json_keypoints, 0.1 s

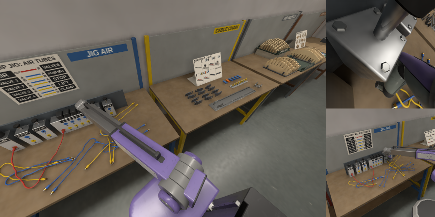R 823 117 37, 6 29 -95, -12 -95 -30, 0, tips 16 36 105, 19 57 103, 7 32 70, -8 29 64, -17 31 56. Base. Camera 16 119 838, 51 -45 -73, -66 -75 0
{"arm": {"points": [815.4, 82.3, 151.6, 824.2, 126.7, 40.0, 821.8, 107.8, 34.0], "thumb": [16.1, 36.1, 104.7], "index": [19.2, 56.9, 102.8], "middle": [7.3, 32.4, 69.7], "ring": [-7.6, 28.8, 64.0], "little": [-16.8, 30.9, 56.3]}, "base": [0.0, 0.0, 0.000]}

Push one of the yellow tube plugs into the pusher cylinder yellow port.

{"arm": {"points": [820.2, 81.0, 152.7, 828.1, 125.9, 41.3, 825.7, 107.0, 35.2], "thumb": [19.1, 50.9, 94.6], "index": [22.6, 42.2, 92.0], "middle": [7.2, 32.4, 69.7], "ring": [-7.9, 28.6, 63.7], "little": [-16.6, 30.9, 57.5]}}
